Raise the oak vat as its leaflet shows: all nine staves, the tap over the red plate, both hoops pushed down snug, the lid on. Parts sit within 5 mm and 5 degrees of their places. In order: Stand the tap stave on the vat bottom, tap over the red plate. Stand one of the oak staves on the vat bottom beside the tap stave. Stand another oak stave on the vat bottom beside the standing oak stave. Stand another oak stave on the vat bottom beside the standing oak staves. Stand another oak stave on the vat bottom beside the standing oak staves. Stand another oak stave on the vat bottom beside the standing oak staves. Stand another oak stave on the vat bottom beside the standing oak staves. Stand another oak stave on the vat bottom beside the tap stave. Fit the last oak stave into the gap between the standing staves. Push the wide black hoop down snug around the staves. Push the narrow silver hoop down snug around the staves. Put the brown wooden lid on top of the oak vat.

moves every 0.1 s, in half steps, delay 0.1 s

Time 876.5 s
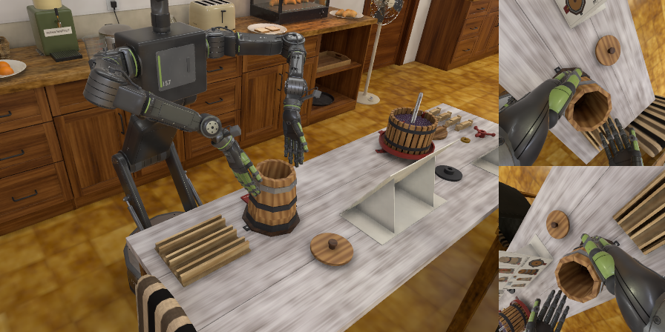C533 R517665511580530552502585447030t556604574i527643596m504654602r482645597l460623585e411597485 L535664533448534422448414497030t555396575i526357597m504346602r483358601l460377585e547612645

R482420495490494498500 L494426487502508490500r500501500
R466434487480488496500 L495446474502514481500r500497496
R446462478472484497500e447472500 L496478462503520472500
R439476473468480497500e440480499 L497494455503522468500
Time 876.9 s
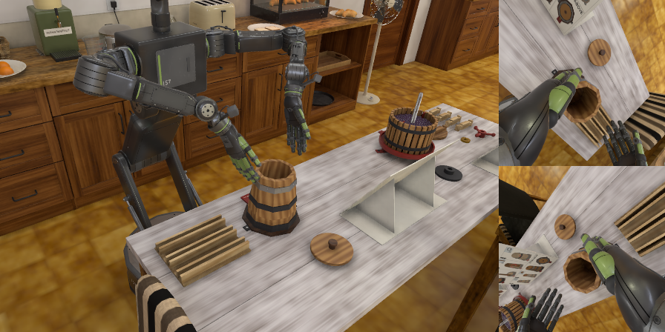C533 R513651509578533553506581441030t556604574i527643596m504654602r482645597l460623585e404589486 L535652531446539425442418499030t555396575i526357597m504346602r483360603l460377585e548605643

R437478474467480495500e436488499 L497496455503522468500
R439478477466480493500e429506495 L498498457503522468500
R441476481467480495500e430512497 L499500459505522467500
R441476481467480495500 L496500458503522468500
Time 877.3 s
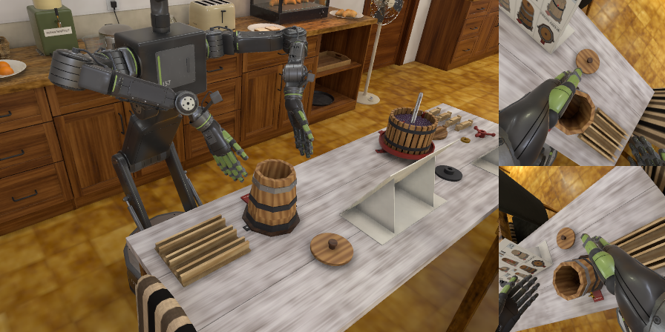C533 R500647504571544554518564425030t556604574i527643596m504654602r482645597l460623585e389586485 L535652522445554436425434509030t555396575i526357597m504346602r483358601l460377585e547603631

R441478481467480495500e429514504 L494500459503522468500
R440482479467480495500e427524505 L495502460503522468500
R439482477467480495500 L494504459503522468500
R438480475467480495500 L496504458503522468500
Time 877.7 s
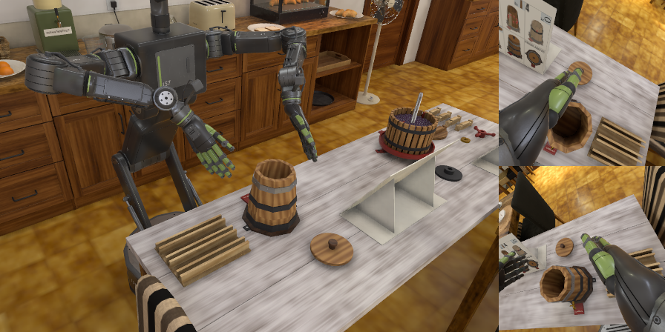C533 R487643499565555552532543415030t556604574i527643596m504654602r482645597l460623585e373590486 L535653513450568447414453521030t555396575i526357597m504346602r483358601l460377585e545600620

R439482477467480495500 L497504460503522468500
R442482478468480497500e430538519 L498502461503522468500e482488451
R442484478468480497500e433540522 L497504460503522468500e479492448
R441486476467480495500 L498506457501522469500e479498448
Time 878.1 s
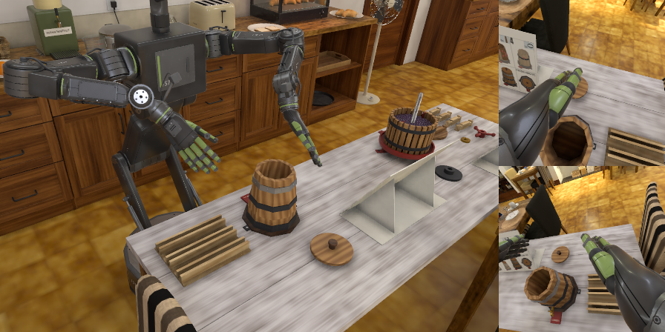C533 R474640493560565546545520413030t556604574i527643596m504654602r482645597l460623585e357596490 L534655504459580457410473535030t555396575i526357597m504346602r483358601l460377585e542598610

R441484476467480495500 L500512456501520469500e477502449
R439484477467480495500 L499512459503518472500
R435484479467480495500 L497512464503516477500r500501500
R433484478467480495500 L497508475501512482500r499497496
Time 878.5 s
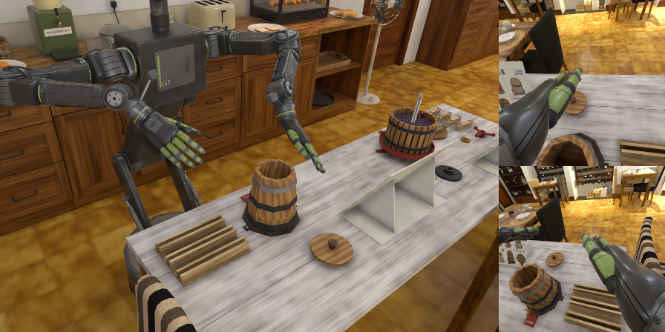C533 R461638487556573538558498418030t556604574i527643596m504654602r482645597l460623585e343604497 L535658494472589464413492549030t555396575i526357597m504346602r483358601l460377585e537598599

R432484476467480495500 L500504485499506489500
R436486476470482496500 L501500493499502494500
R444490479475486498500
R459494488482490499500 Lr500497496
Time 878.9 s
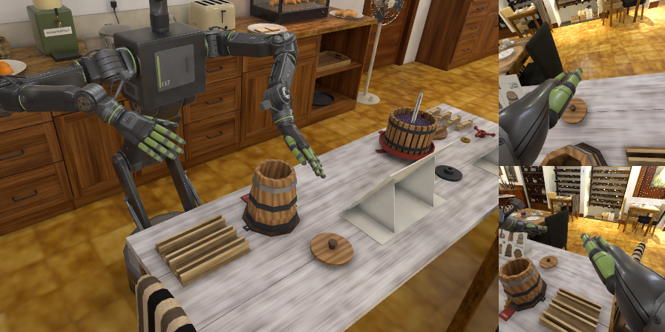C533 R446635481555579528568478430030t556604574i527643596m504654602r482645597l460623585e331615507 L535659489478592466416500554030t555396575i526357597m504346602r483358602l460377585e535599595

R473494495488492499500
R488496499493496499500
R496496502
R499498503
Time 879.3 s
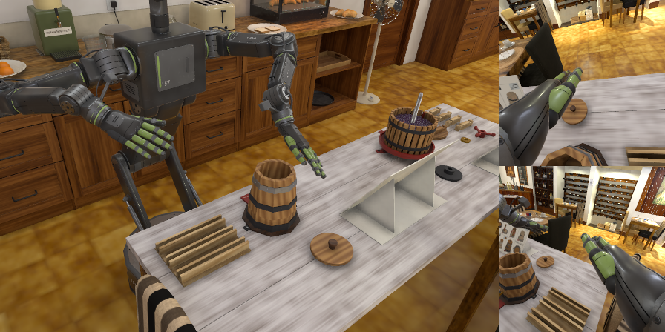C533 R440634478554581523571470437030t556604574i527643596m504654602r482645597l460623585e328619512 L535659489479592466416500554030t555396575i526357597m504346602r483358601l460377585e535599594

hold
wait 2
R502496504 L502498504
R504496505 L502498505
L502498505
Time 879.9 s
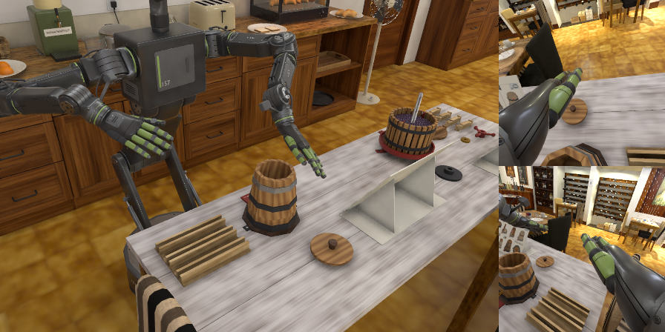C533 R440634478554581523571470437030t556604574i527643596m504654602r482645597l460623585e328619512 L535659489479592466416500554030t555396575i526357597m504346602r483358601l460377585e535599595

hold
R500498504
hold
Lt503501500i500501501m500499498
Lt518516510i500508509m500504504r500501501l500501501
Lt522544528i499520519m501518515r502541520l502518514
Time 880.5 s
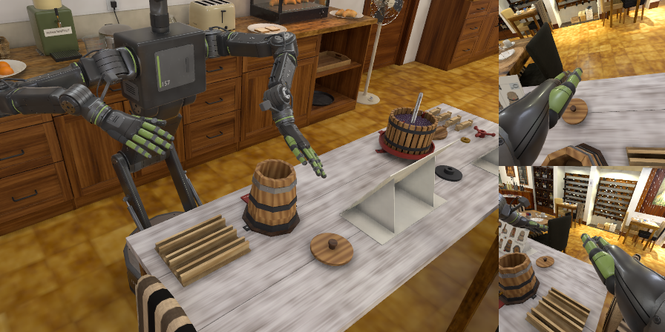C533 R440634478554581523571470437030t556604574i527643596m504654602r482645597l460623585e328619511 L535659490478592466416500554030t556396575i526357597m504346602r483358601l460377585e535599595

Lt502573543i498528522m502533521r505586505l509556517
Lt460588540i498527517m502536517r507592462l516578488
Lt441573521i498517509m501528508r505553444l515559460
Lt454540505
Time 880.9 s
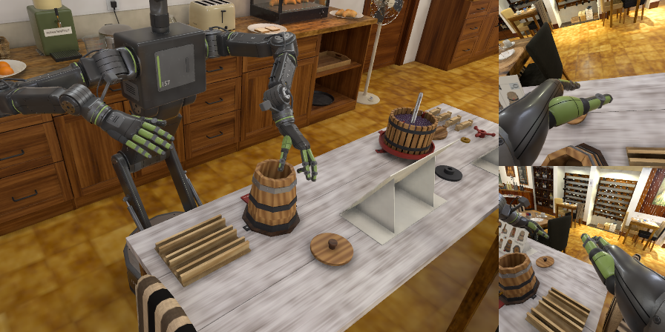C533 R440634478554581523571470437030t556604574i527643596m504654602r482645597l460623585e328619511 L535659490478592466416500554071t563469619i524387621m506379623r488447604l466439600e535599595

Lt478518497l504502482
Lt492507498r500500498
Ll501500497 B502502500
B510508499
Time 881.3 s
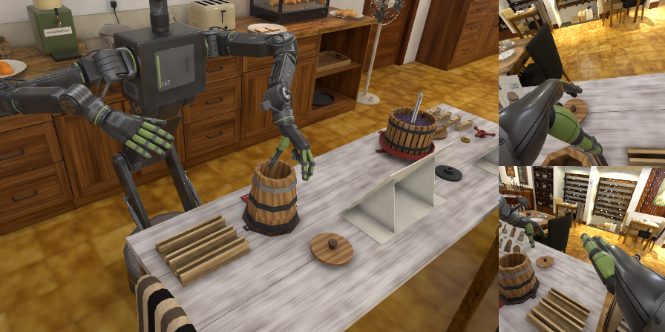C533 R440634478554581523571470437030t556604574i527643596m504654602r482645597l460623585e328619511 L535659490478592466416500554096t516511623i523394624m506393626r490460566l478461561e535599595

B522516498
B534524496
B542531495
B547535495
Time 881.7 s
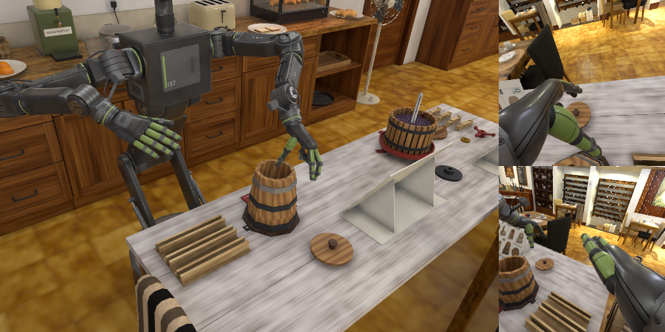C533 R448634477555581522571470436030t556604574i527643596m504654602r482645597l460623585e338619510 L543658488479592466416501555096t515512623i523394624m506393626r490460566l479461559e545599593

R504500500501500502500 B548536495
B545534495
B538529496
B529522497
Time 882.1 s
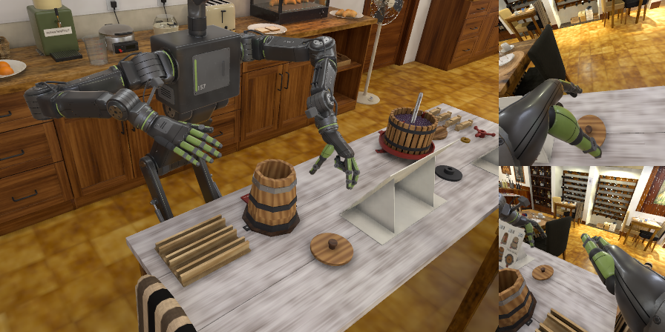C533 R473635472554582522570471435030t556604574i527643596m504654602r482645597l460623585e361619507 L569660481477592467417500556096t515512623i523394624m506393626r490460566l479461559e569599586

B518513498
hold
L493494503
hold
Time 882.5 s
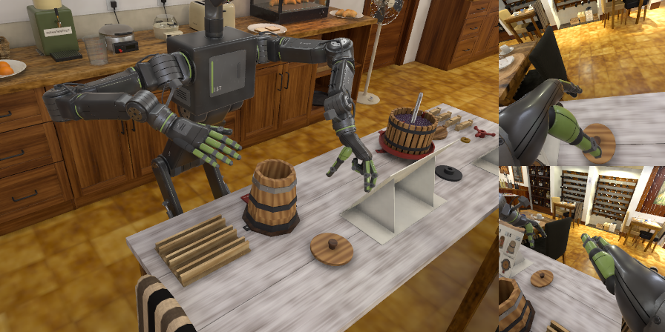C533 R483634470554582521570471435030t556604574i527643596m504654602r482645597l460623585e370619507 L578660479477591467418500557096t515512623i523394624m506393626r490460566l479461559e580599584

R498498501
hold
hold
hold
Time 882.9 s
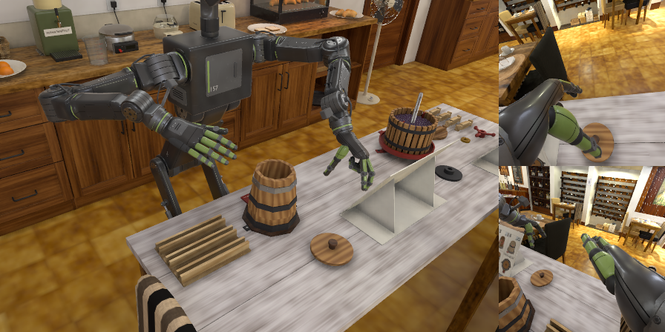C533 R481634470554581521570471435030t556604574i527643596m504654602r482645597l460623585e370619506 L576659479478592467417500556096t515512623i523394624m506393626r490460566l479461559e579599584

hold
hold
L500510504t500490501i500512501m500509499
L502530504t500486501i500516501m500512499
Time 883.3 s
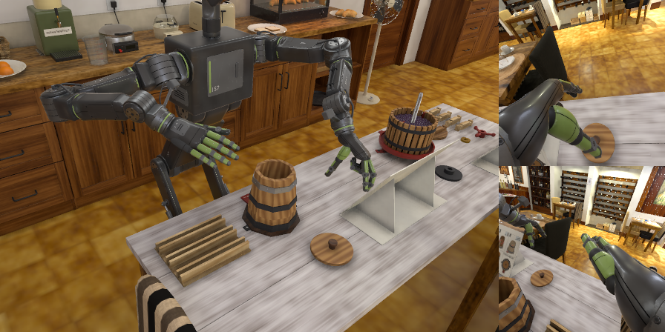C533 R481634470554581521570471435030t556604574i527643596m504654602r482645597l460623585e370619506 L577659479478592467417500556096t515512623i523394624m506393626r490460566l479461559e580599584

R503498503 L502558504t500486501i500513500m500512500
L499578503i500512500m500513501
L499592503i500513500m500513500e492550482
Re498500501 L499594503t500497498i500511500m500512500e490552483
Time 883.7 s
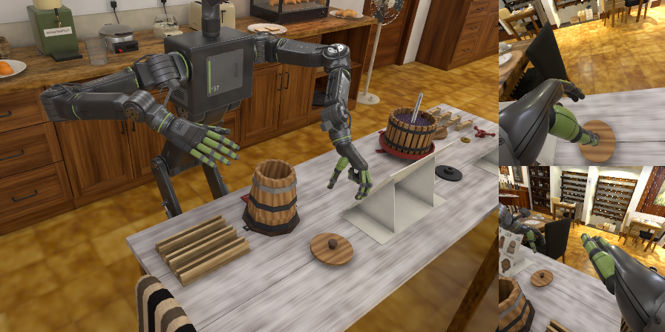C533 R482634470554581521570471435030t556604574i527643596m504654602r482645597l460623585e370619506 L577671479477592467417500556070t515496626i523412625m506409625r490460566l479461559e580606583

L500592504t500491500i500505500m500506500e488558483
L500590504t500488500i500502500m500505500e486558489
L500588504t500498500i500502500m500501500e482558484
L501586506t500495499i500505499m500505499r500499498l500499499
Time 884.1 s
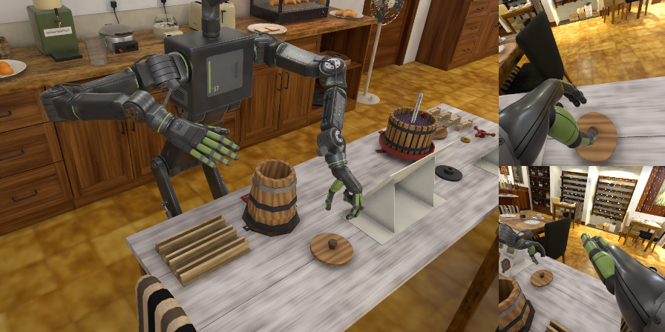C533 R481634470554581521570471435030t556604574i527643596m504654602r482645597l460623585e370619506 L577691479477592467418500557051t515488625i523423625m506421625r490460566l479461559e577618580

L498578505t500499500i500501500m500501500r500499500l500499500
L499562503t501491499i500502500m500504499r500500499l500500499
L501542502t500498500i500498500m500500501r500500501l500500501
L502524504i500498500
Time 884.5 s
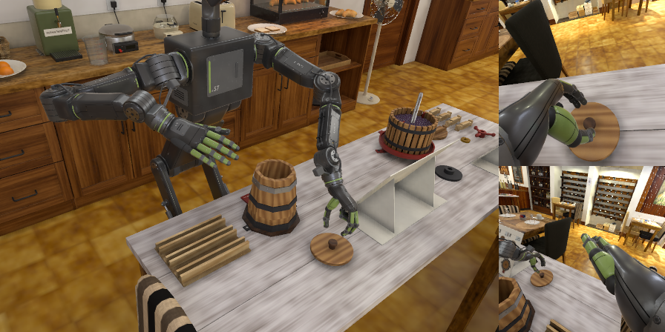C533 R482634470554581521570471435030t556604574i527643596m504654602r482645597l460623585e370619506 L577708479477592467418500557044t515484624i523426625m506424625r490460565l479461559e573629578

L502508504
hold
hold
L499512503
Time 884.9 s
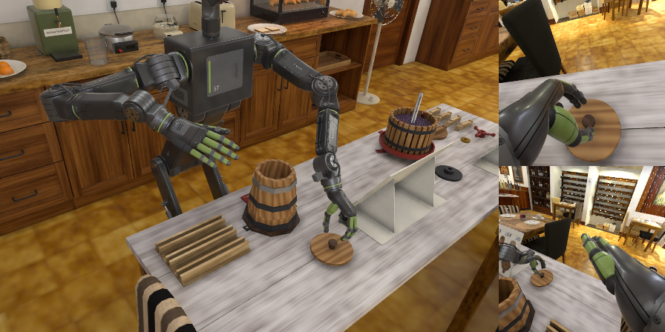C533 R482634470554581521570471435030t556604574i527643596m504654602r482645597l460623585e370619506 L577712479477592467418500557044t515483624i523424625m506424626r490460566l479461560e572632577

L498526501
L498536501499500503500e480522489
L501536502
L502534504
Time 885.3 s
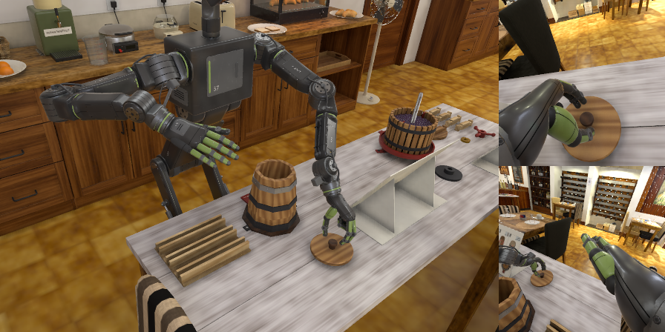C533 R482634470554581521570471435030t556604574i527643596m504654602r482645597l460623585e370619506 L577717479477591467418500557044t515483624i523424625m506424626r490460566l479461560e570635576

L499524503
L499512503
hold
Lm500499500
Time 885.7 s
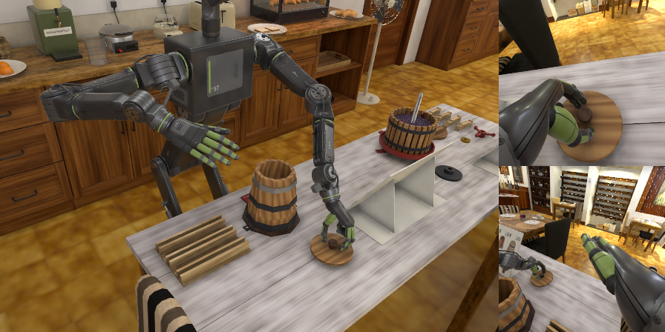C533 R482634470554581521570471435030t556604574i527643596m504654602r482645597l460623585e370619506 L577722479477591466418500557044t515483624i523424625m506424625r490460566l479461560e567639575

hold
Lt501494500i498503500m498499500
Lt500494501i499503500
Lt501485498i500508499
Lt501484497i501508498m498504501
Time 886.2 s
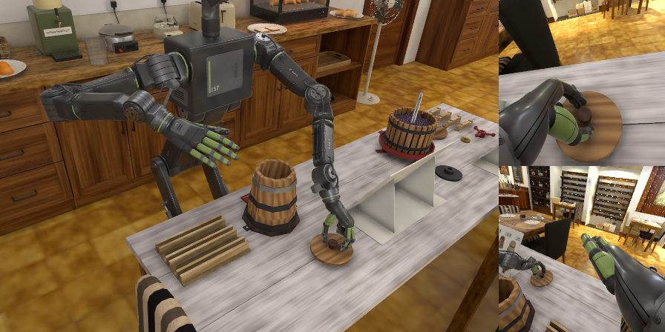C533 R482634470554581521570471435030t556604574i527643596m504654602r482645597l460623585e371619506 L577722479477591466418500557039t516479624i522426625m505424625r490460566l479461560e567639575

Lt502485497i500507499m498507499
L501502506500500500500t501485497i500507498m499507498
Lt501485497i499507498
Lt500485496m500501500
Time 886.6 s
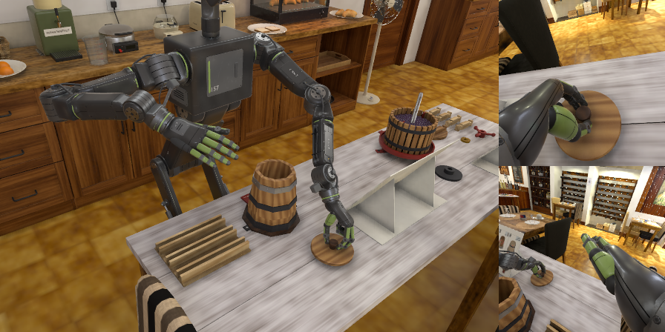C533 R481634470554581521570471435030t556604574i527643596m504654602r482645597l460623585e371619506 L577722479477591466418500557024t516469624i523432624m504429624r490460566l479461560e567639575

Lt500485496m500499501
hold
Lm499498501
hold
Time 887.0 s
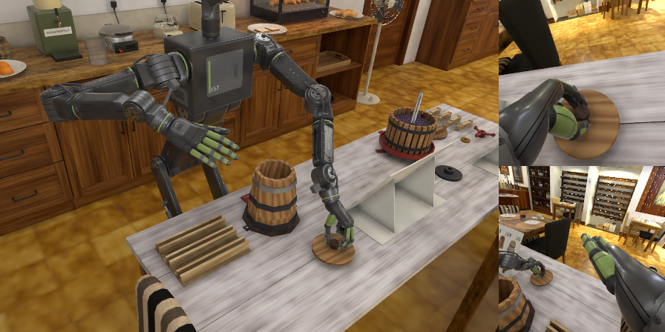C533 R482634470554581521570471435030t556604574i527643596m504654602r482645597l460623585e371619506 L577723479477591466418500557021t514467624i523432624m504429623r490460566l479461560e567639575

hold
L502482504
L501462506
L496444506500500500500
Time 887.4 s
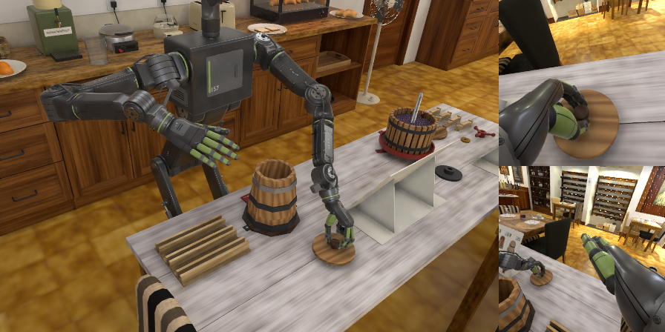C533 R482634470554581521570471435030t556604574i527643596m504654602r482645597l460623585e371619506 L577722479477591466418500557019t513464623i523432624m503428623r490460566l479461560e567639576

L493434510t500494498m500502500e528452509
L489418509t499496499m500502500e529440506
L499500503500500500500e497504497
hold
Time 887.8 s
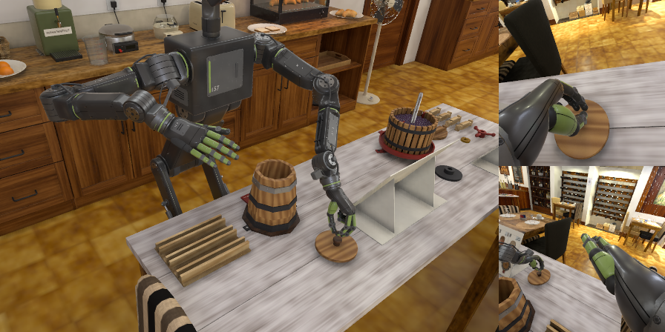C533 R482634470554581521570471435030t556604574i527643596m504654602r482645597l460623585e370619506 L576708480478591466417501556003t515452620i522439622m503429624r490460566l479461560e574629578

hold
hold
hold
L502498504503504497500t500508502i501495502m501502500
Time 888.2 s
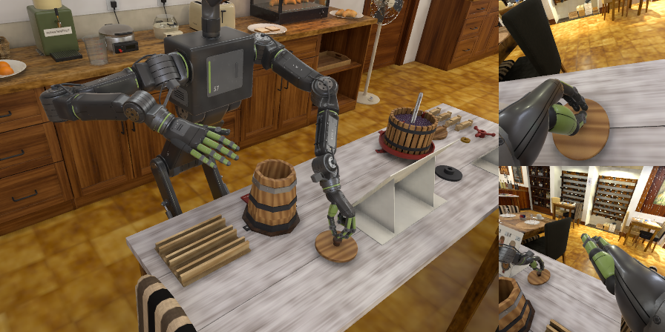C533 R482634470554581521570471435030t556604574i527643596m504654602r482645597l460623585e371619506 L576713480478591466417500557002t514451619i522439622m503429624r490460566l479461560e572633578

L504498505507508492500t501533505i502483503m503493501
L506496504512514488500i502484503
L509498505518518485500
L510496507520520482500e488494483
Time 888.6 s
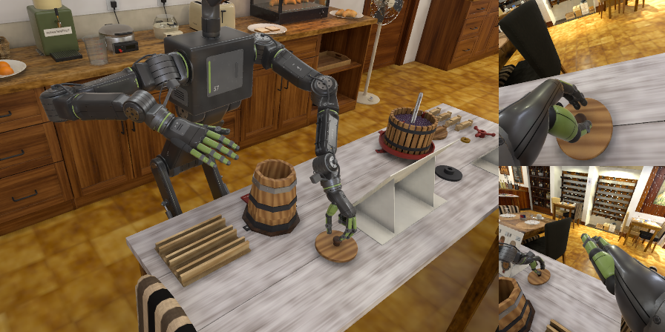C533 R482634470554581521570471435030t556604574i527643596m504654602r482645597l460623585e370619506 L577713480480594472421501561037t515477624i524425625m505424625r490460566l479461560e572631576

L508496507520520482500
L505498506519518485500
L508498503516516486500
L506498504511512491500
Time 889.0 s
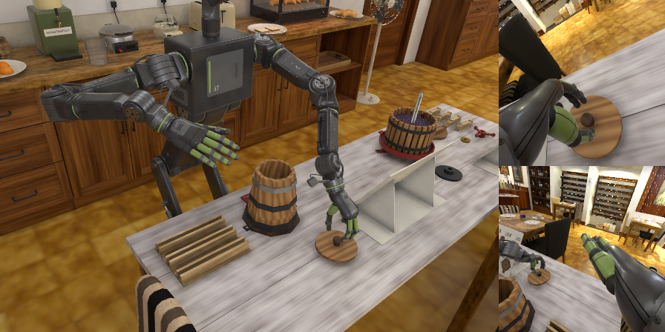C533 R482634470554581521570471435030t556604574i527643596m504654602r482645597l460623585e370619506 L579713482490599489431501572047t515484624i524422625m506423625r490460566l479461560e569629573

L505496502506506495500
L503496503503502497500
hold
L499498503
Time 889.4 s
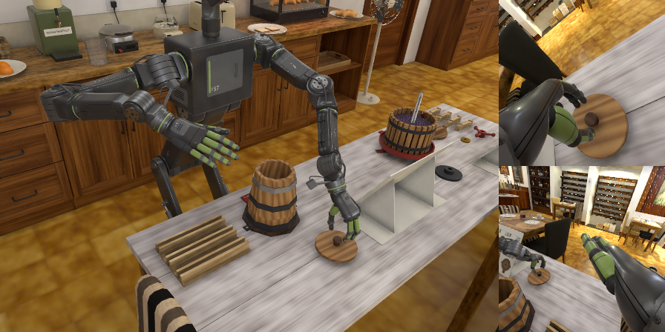C533 R482634470554581521570471435030t556604574i527643596m504654602r482645597l460623585e370619506 L581713482494600495435500576047t515484624i524422625m506423625r490460566l479461560e567629571

hold
L499500503
L502510504
L502522504500502500500
L500532504
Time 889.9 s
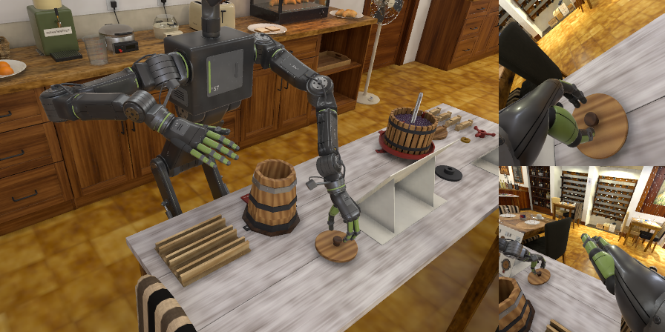C533 R482634470554581521570471435030t556604574i527643596m504654602r482645597l460623585e370619506 L581714482494600495435500576047t515484624i524422625m506423625r490460566l479461560e567630571

L499532503
L500528504
L500520504
L499510503
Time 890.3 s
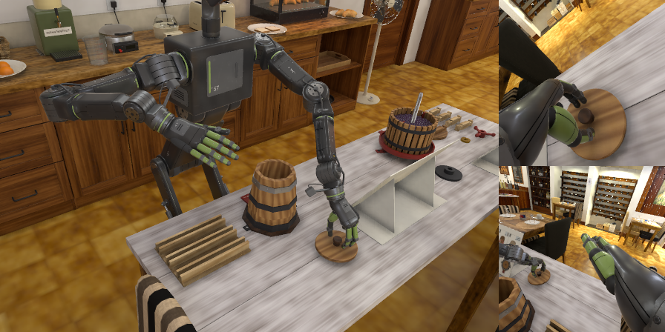C533 R482634470554581521570471435030t556604574i527643596m504654602r482645597l460623585e370619506 L581721482494600496436500577047t515484624i524422625m506423625r490460566l479461560e564635570

L501500502
hold
hold
Lt501491501i498503501m498504501
Lt501486499i499507499m498508498
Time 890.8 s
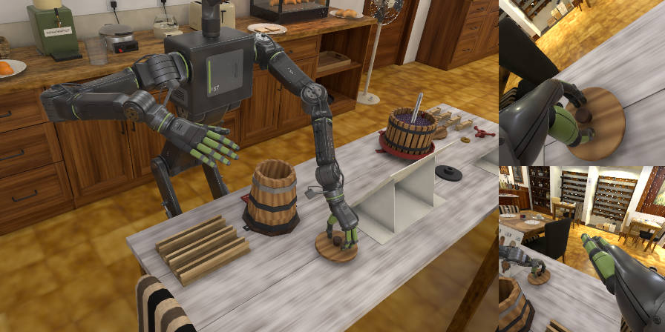C533 R482634470554581521570471435030t556604574i527643596m504654602r482645597l460623585e370619506 L581723482494600496436500577047t515484624i524422625m506423625r490460566l479461560e563637570

Lt501483498i499508499m498508498
Lt502484497i500508499m500508498
Lt502485497i500508498m500507497
Lt501485496i500508498m500507497
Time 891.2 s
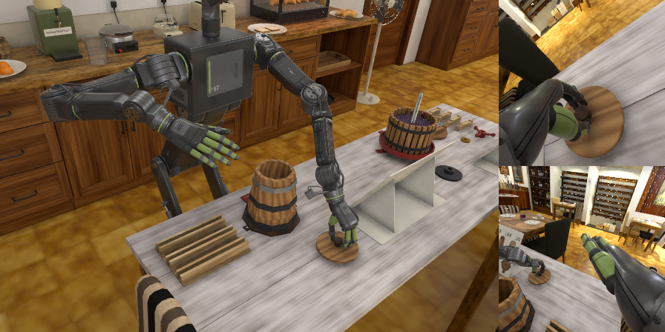C533 R482634470554581521570471435030t556604574i527643596m504654602r482645597l460623585e370619506 L581723482494600496436500577021t517467623i523431625m504432623r490460566l479461560e563637570

Lt500485496i499508498m500507497
Lt499485495i499508498m501507497
Lt499485495
Lt499484495
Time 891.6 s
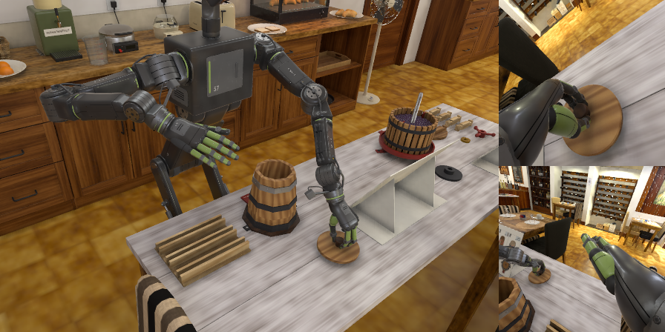C533 R482634470554581521570471435030t556604574i527643596m504654602r482645597l460623585e370619506 L581723482494600496436500577014t517462623i523432624m503435622r490460566l479461560e563637570

hold
Li498508498
L500494504
L500480504
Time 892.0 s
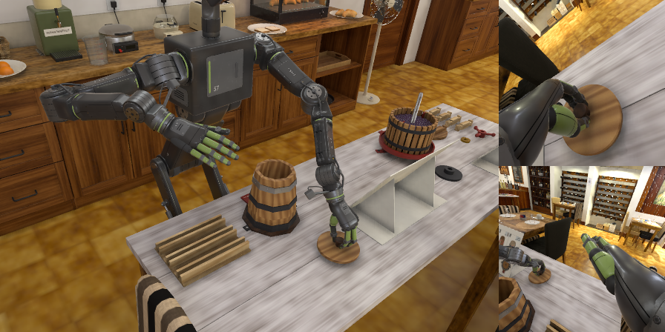C533 R482634470554581521570471435030t556604574i527643596m504654602r482645597l460623585e370619506 L581723482494600496436500577014t516462624i523432624m504434622r490460566l479461560e563637570

L500464504
L499450503
L495440502e521454503
L492422506e527438507
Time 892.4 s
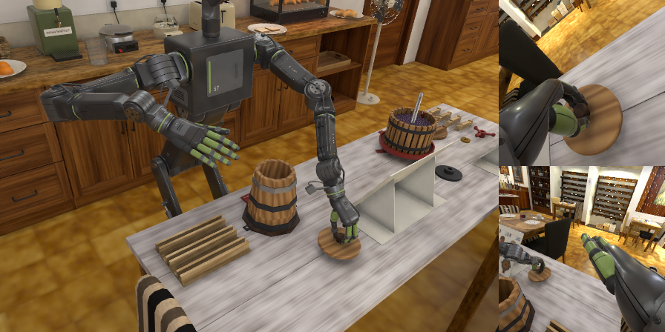C533 R482634470554581521570471435030t556604574i527643596m504654602r482645597l460623585e370619506 L581717482494600496436500577014t516462624i523432624m504434622r490460566l479461560e566632571

L488406512e534432511
L489400514e531430521
L491400513e524434520
Re503496497 L491396513e519434518
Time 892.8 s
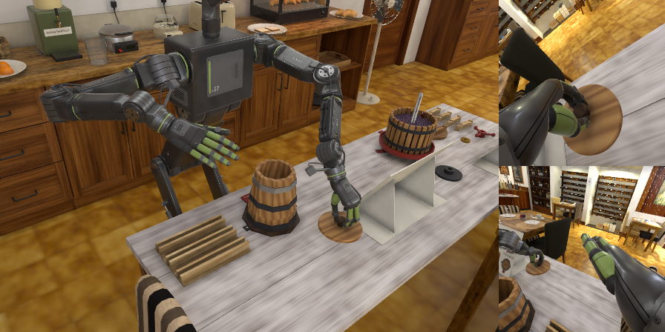C533 R482634470554581521570471435030t556604574i527643596m504654602r482645597l460623585e370619506 L579699483495600495436500576014t516462624i523432624m504434622r490460566l479461560e573618575

L483398516500502500500e517434523
L469402528500508500500
L453412537501514502500
L438432548503518501500
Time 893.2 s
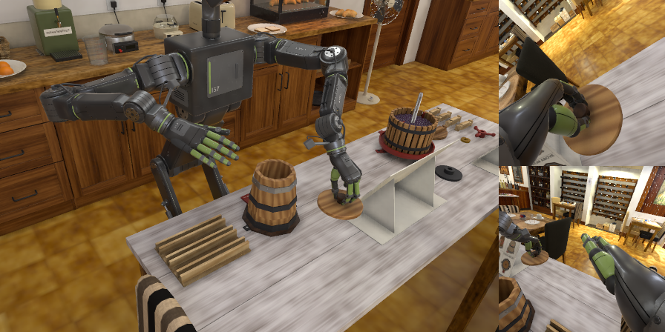C533 R482634470554581521570471435030t556604574i527643596m504654602r482645597l460623585e370619506 L575678487495600495437501578014t516462624i523432624m504434622r490460566l479461560e578604580

L429450557502522499500e516458535
L424462559500526500500e514462535
L423468562501528502500e514470535
L421474563501530502500e512480532
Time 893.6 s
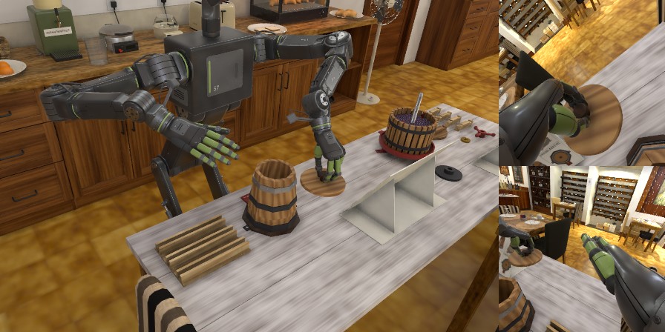C533 R482634470554581521570471435030t556604574i527643596m504654602r482645597l460623585e370618506 L561666497495600496450501587014t516462624i523432624m504434622r490460566l479461560e581594588

L420474561501530502500e506478523
L418478562501530502500e502478519
L420478561500528500500e500480515
L427482557500526500500e501486513
